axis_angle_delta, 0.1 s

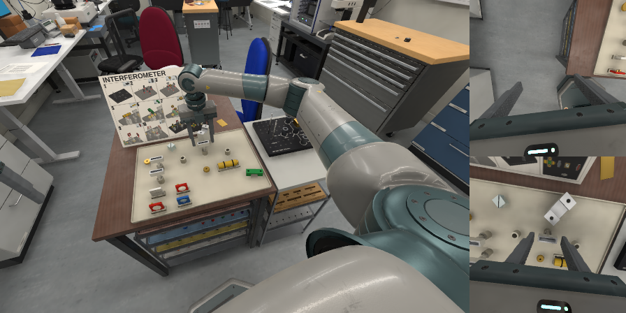R 669 -207 821, 0 0 -100, -24 -97 0, 66. L 561 331 937, 0 0 -100, -1 -100 0, 128. Camera 124 -39 1337, 58 -34 -74, -50 -86 0

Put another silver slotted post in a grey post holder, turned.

right position: 0.0 0.0 -1.2
left position: 0.0 0.0 0.0
